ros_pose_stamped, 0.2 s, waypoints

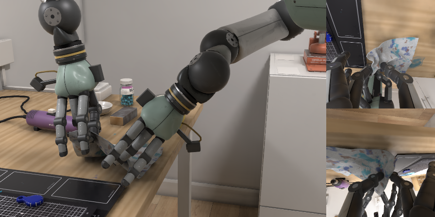R 284 356 43, 35 62 -70, -84 54 7, 0, tips 0 -1 140, 23 103 129, 0 13 148, -23 103 129. L 340 393 78, -15 -15 -98, 70 -71 0, 0, tips 0 8 145, 23 -77 145, 0 -7 148, -23 -78 145. Camera -371 639 366, 82 -48 -31, -50 -86 -1
right_pose: {position: {x: 0.2835, y: 0.3558, z: 0.0427}, orientation: {x: -0.429, y: 0.817, z: 0.210, w: 0.324}}
right_gripper: {position: 0.0000}
right_thumb: {thumb_x: 0.0000, thumb_y: -0.0008, thumb_z: 0.1397}
right_index: {index_x: 0.0230, index_y: 0.1026, index_z: 0.1291}
right_middle: {middle_x: 0.0000, middle_y: 0.0134, middle_z: 0.1481}
right_ring: {ring_x: -0.0230, ring_y: 0.1026, ring_z: 0.1290}
left_pose: {position: {x: 0.3401, y: 0.3932, z: 0.0780}, orientation: {x: 0.920, y: 0.379, z: -0.098, w: 0.039}}
left_gripper: {position: 0.0000}
left_thumb: {thumb_x: 0.0000, thumb_y: 0.0080, thumb_z: 0.1455}
left_index: {index_x: 0.0230, index_y: -0.0772, index_z: 0.1448}
left_middle: {middle_x: 0.0000, middle_y: -0.0074, middle_z: 0.1478}
left_ring: {ring_x: -0.0230, ring_y: -0.0779, ring_z: 0.1449}

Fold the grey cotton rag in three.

right_pose: {position: {x: 0.2812, y: 0.3560, z: 0.0417}, orientation: {x: -0.435, y: 0.815, z: 0.211, w: 0.320}}
right_thumb: {thumb_x: 0.0000, thumb_y: 0.0033, thumb_z: 0.1378}
right_index: {index_x: 0.0230, index_y: 0.1025, index_z: 0.1291}
right_middle: {middle_x: 0.0000, middle_y: 0.0081, middle_z: 0.1467}
right_ring: {ring_x: -0.0230, ring_y: 0.1030, ring_z: 0.1285}
left_pose: {position: {x: 0.3376, y: 0.3960, z: 0.0734}, orientation: {x: 0.920, y: 0.379, z: -0.098, w: 0.039}}
left_thumb: {thumb_x: 0.0000, thumb_y: -0.0155, thumb_z: 0.1314}
left_index: {index_x: 0.0230, index_y: -0.0781, index_z: 0.1446}
left_middle: {middle_x: 0.0000, middle_y: 0.0284, middle_z: 0.1242}
left_ring: {ring_x: -0.0230, ring_y: -0.0786, ring_z: 0.1448}
